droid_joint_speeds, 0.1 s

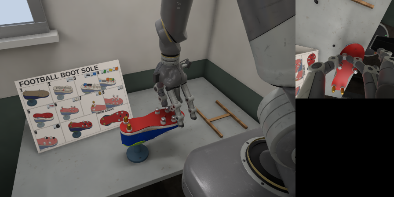R joints -57 24 -54 130 20 46 132, 450 57 195, 0 0 -100, -97 -26 0, 10, tips 0 -18 176, 30 102 172, 0 15 178, -30 102 172. Torso joints 806. Base. Camera -78 331 656, 76 -28 -59, -36 -93 -2

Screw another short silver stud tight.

[-0.07, 0.03, -0.08, 0.01, 0.07, 0.03, 0.30, 1.00, 0.000, -0.011, 0.000, 0.000, 0.000, 0.000, 0.000, 0.011, 0.009, 0.000, 0.011, -0.006, 0.000, 0.000, 0.000, 0.00]
